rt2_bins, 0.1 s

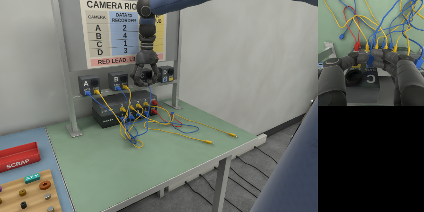R 946 -146 997, 4 2 -100, -2 100 2, 7, tips 0 -18 159, 15 9 161, -15 15 160. Base. Camera 63 336 1296, 78 -50 -38, -53 -85 2

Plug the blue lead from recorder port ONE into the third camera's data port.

0 129 129 128 128 128 128 255 128 128 128 128 128 128 128 128 128 128 128 128
